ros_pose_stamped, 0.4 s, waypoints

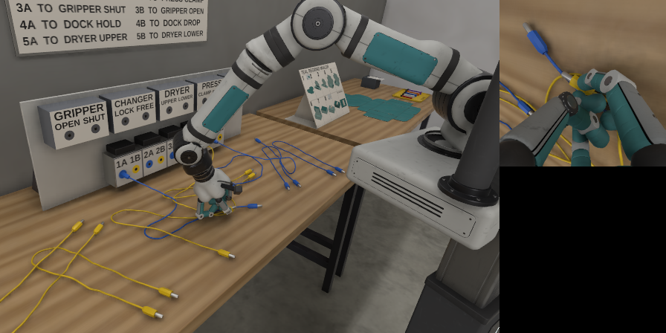R 470 318 20, 3 -50 -87, 55 73 -41, 28, tips 0 28 99, 8 -7 145, 16 22 108, -9 5 145, 14 5 118. Base. Camera -252 791 593, 71 -54 -45, -57 -82 9
pose: {position: {x: 0.4698, y: 0.3178, z: 0.0201}, orientation: {x: 0.272, y: 0.927, z: -0.245, w: 0.086}}
gripper: {position: 0.0279}
thumb: {thumb_x: 0.0000, thumb_y: 0.0285, thumb_z: 0.0990}
index: {index_x: 0.0077, index_y: -0.0067, index_z: 0.1448}
middle: {middle_x: 0.0157, middle_y: 0.0221, middle_z: 0.1080}
ring: {ring_x: -0.0091, ring_y: 0.0049, ring_z: 0.1447}
little: {little_x: 0.0144, little_y: 0.0047, little_z: 0.1183}
base: {forward: 0.0000, left: 0.0000, turn_left: 0.000}

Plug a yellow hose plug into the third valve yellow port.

pose: {position: {x: 0.4700, y: 0.3176, z: 0.0256}, orientation: {x: 0.272, y: 0.927, z: -0.245, w: 0.086}}
gripper: {position: 0.0264}
thumb: {thumb_x: 0.0000, thumb_y: 0.0279, thumb_z: 0.1004}
index: {index_x: -0.0074, index_y: 0.0033, index_z: 0.1328}
middle: {middle_x: 0.0156, middle_y: 0.0222, middle_z: 0.1082}
ring: {ring_x: 0.0058, ring_y: -0.0062, ring_z: 0.1327}
little: {little_x: 0.0156, little_y: 0.0054, little_z: 0.1164}
base: {forward: 0.0001, left: 0.0001, turn_left: 0.000}
